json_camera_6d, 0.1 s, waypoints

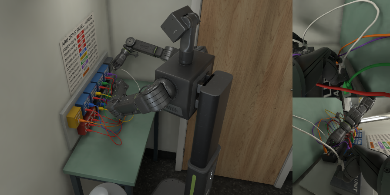R -210 -196 1813, -60 56 56, -17 60 -78, 6, tips 16 26 91, 15 51 92, 6 38 53, -8 36 46, -18 35 43. L -234 -32 1793, -65 50 58, -20 62 -76, 6, tips 14 -26 91, 15 -50 93, 5 -38 52, -9 -36 46, -19 -35 42. Base. Camera 1975, 0 -80 -60
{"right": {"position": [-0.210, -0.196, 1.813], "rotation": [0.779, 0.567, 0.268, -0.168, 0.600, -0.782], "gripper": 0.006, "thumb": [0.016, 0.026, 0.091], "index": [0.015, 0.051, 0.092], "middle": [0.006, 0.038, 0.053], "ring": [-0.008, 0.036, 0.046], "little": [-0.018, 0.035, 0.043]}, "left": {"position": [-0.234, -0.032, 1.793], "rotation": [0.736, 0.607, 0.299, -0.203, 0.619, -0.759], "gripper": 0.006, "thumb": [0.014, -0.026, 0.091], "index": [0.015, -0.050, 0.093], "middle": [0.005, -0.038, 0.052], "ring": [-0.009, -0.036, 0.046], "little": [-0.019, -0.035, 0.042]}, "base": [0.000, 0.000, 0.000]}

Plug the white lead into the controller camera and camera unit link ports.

{"right": {"position": [-0.214, -0.198, 1.814], "rotation": [0.778, 0.568, 0.269, -0.169, 0.601, -0.781], "gripper": 0.000, "thumb": [0.016, 0.034, 0.087], "index": [0.017, 0.042, 0.087], "middle": [0.006, 0.037, 0.053], "ring": [-0.008, 0.037, 0.046], "little": [-0.018, 0.035, 0.043]}, "left": {"position": [-0.238, -0.033, 1.794], "rotation": [0.737, 0.607, 0.298, -0.203, 0.619, -0.759], "gripper": 0.000, "thumb": [0.015, -0.036, 0.087], "index": [0.017, -0.040, 0.088], "middle": [0.005, -0.038, 0.053], "ring": [-0.009, -0.036, 0.047], "little": [-0.018, -0.034, 0.043]}, "base": [0.000, 0.000, -0.001]}
